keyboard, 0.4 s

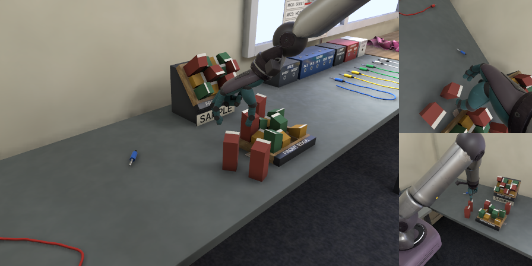R 89 361 759, 0 100 1, -97 0 25, 59, tips 15 10 124, 23 84 125, 6 84 125, -10 40 66, -22 39 59. Base. Camera 502, 0 46 89, 100 0 0

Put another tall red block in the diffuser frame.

> a1 f5 s2 q1
